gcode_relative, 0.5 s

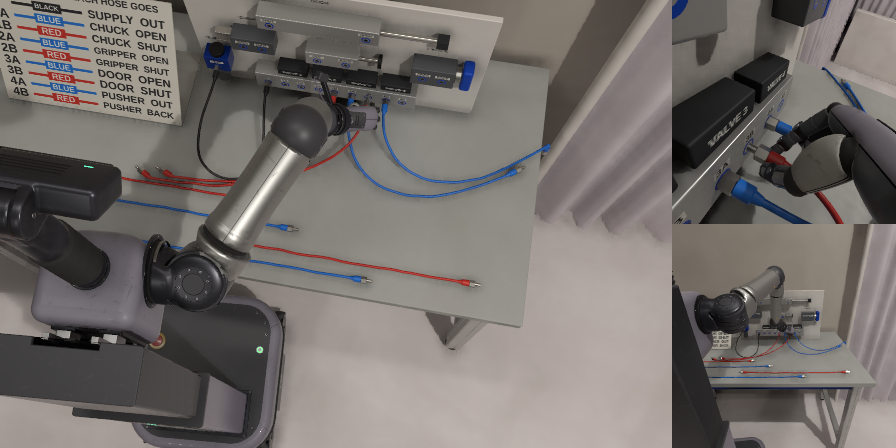R 540 -402 853, 57 -3 -82, -7 -100 -1, 3, tips 13 27 104, 15 48 105, 5 38 52, -8 36 47. Base. Camera -178 -425 2281, 30 4 -95, 9 -100 -2

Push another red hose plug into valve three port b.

G91 G1 X4.1 Y0.4 Z0.8 A0.0 B0.0 C0.0 S0.0
